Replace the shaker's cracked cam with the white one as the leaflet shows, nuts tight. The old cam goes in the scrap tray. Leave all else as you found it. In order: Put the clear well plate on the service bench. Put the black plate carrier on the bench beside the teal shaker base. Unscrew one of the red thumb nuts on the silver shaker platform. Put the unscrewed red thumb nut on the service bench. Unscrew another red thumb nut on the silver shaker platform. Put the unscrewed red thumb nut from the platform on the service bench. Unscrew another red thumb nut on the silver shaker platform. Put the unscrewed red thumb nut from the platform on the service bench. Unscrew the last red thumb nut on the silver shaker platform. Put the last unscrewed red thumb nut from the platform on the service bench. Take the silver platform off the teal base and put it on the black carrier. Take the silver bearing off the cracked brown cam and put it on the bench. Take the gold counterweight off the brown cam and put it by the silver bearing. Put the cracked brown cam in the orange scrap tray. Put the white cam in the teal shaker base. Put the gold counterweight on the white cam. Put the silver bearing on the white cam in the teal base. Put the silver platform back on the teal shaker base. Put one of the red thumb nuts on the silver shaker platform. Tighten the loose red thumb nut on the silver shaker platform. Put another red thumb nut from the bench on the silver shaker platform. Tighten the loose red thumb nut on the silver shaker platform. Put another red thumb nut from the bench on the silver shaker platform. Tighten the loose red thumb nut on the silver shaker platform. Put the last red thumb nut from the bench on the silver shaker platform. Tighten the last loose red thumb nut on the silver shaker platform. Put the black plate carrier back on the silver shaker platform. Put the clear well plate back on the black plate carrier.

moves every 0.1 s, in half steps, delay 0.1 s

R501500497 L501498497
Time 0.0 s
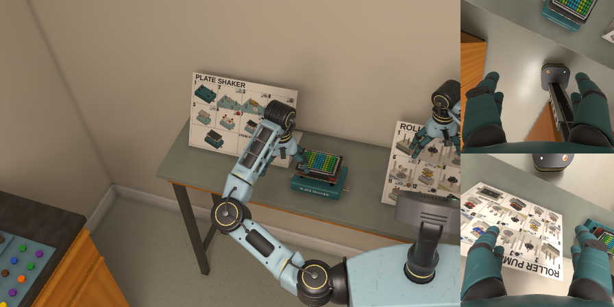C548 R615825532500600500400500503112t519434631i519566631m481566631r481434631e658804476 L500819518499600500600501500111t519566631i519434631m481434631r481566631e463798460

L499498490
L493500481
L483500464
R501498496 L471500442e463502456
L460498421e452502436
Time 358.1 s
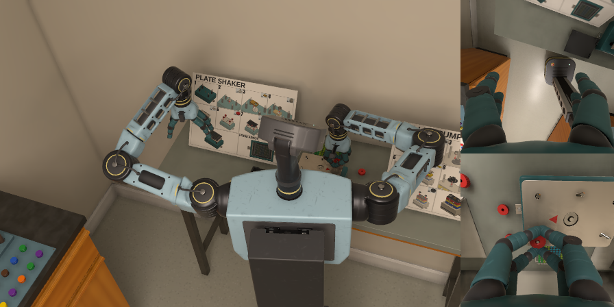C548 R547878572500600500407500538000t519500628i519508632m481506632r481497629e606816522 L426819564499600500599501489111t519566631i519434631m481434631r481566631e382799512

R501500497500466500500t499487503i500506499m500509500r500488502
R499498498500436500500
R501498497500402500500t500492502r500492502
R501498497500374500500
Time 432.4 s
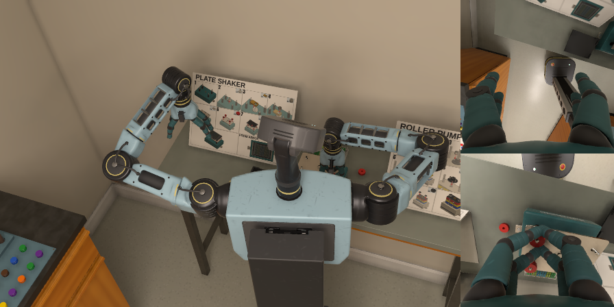C548 R540878556500600501402500519000t519502627i519508633m481508633r481501626e608818519 L426819564499600500599501489111t519566631i519434631m481434631r481566631e382799512

Rt499478505i500512499m500512499r500479505
Ri500512499
Rt500485504i500510501r500482505
Rt500495501m500505500r500491502
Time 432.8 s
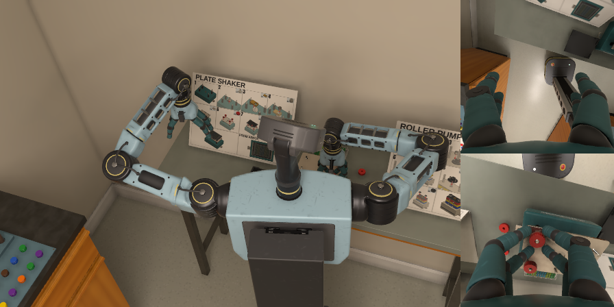C548 R541878556500600501402500519022t518481631i519518631m481518631r481483631e608818519 L426819564499600500599501489111t519566631i519434631m481434631r481566631e382799512

Rt500499500r500497500
hold
hold
R502486499500496500500t500494500i500508500m500507500r500493500
R504474498500490500500
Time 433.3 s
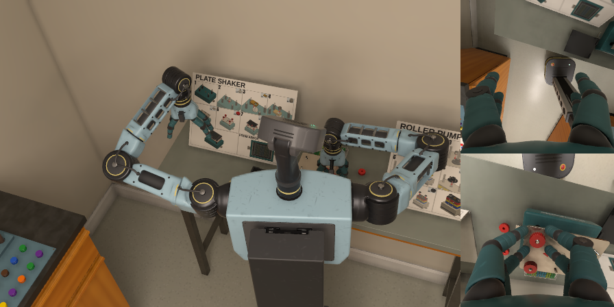C548 R541878556500600501402500519024t518479631i519520631m481520631r481480631e608818519 L426819564499600500599501489111t519566631i519434631m481434631r481566631e382799512

R508462498500466500500m500506500
R513462496500438500500
R522474496500406500500e516478488
R528490493500382500500e515482486
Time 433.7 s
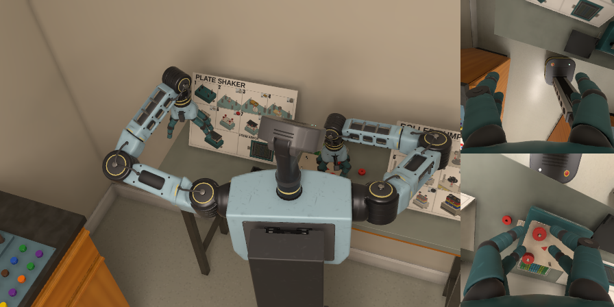C548 R542872556499600500401499488038t518473631i519527631m481527631r481473631e610815518 L426819564499600500599501489111t519566631i519434631m481434631r481566631e382799512

R532500493500366500500
R533504491500360500500
R534504493499358498500
R534504493499358498500
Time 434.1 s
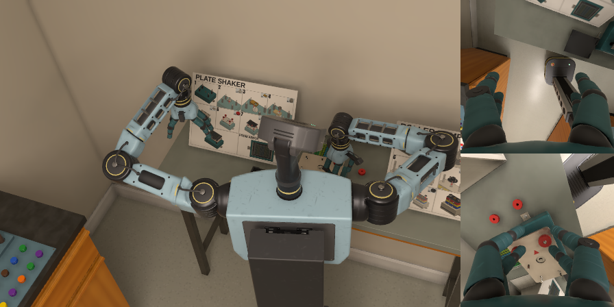C548 R547872554499600500439499421038t518473631i519527631m481527631r481473631e614813515 L426819564499600500599501489111t519566631i519434631m481434631r481566631e382799512

R532504493500358500500
R532504493500358500500e520492477
R531504492500358500500e518492478
R531504492502358499500e516490479
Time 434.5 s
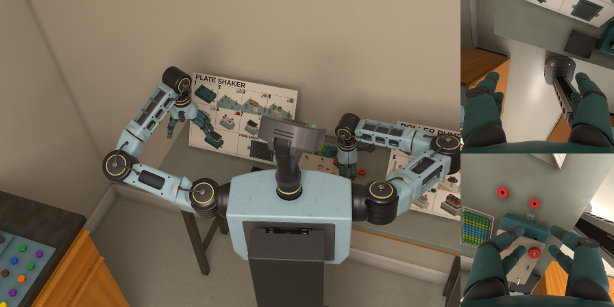C548 R552873553499600499508499400038t518473631i519527631m481527631r481473631e616813512 L426819564499600500599501489111t519566631i519434631m481434631r481566631e382799512

R531506492500358500500e515494480
R532504493500358500500e517496476
R532504493500358500500e516498477
R532504493500358500500e516496477
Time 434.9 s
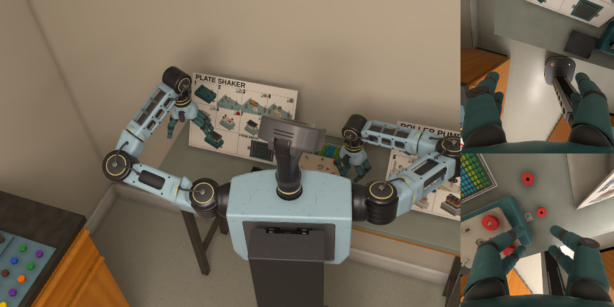C548 R559874552500600499585499447038t518473631i519527631m481527631r481473631e619811507 L426819564499600500599501489111t519566631i519434631m481434631r481566631e382799512

R531506492500360500500e516492477
R531508492500364500500
R527526492500380500500
R522548494500404500500
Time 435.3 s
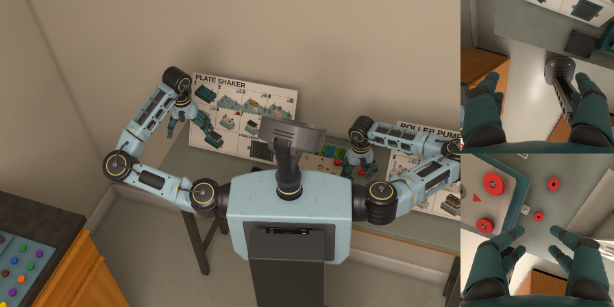C548 R565876551501600500597500524038t518473631i519527631m481527631r481473631e622811503 L426819564499600500599501489111t519566631i519434631m481434631r481566631e382799512

R513574496500438500500
R508588498500468500500
R504578498
R503554496
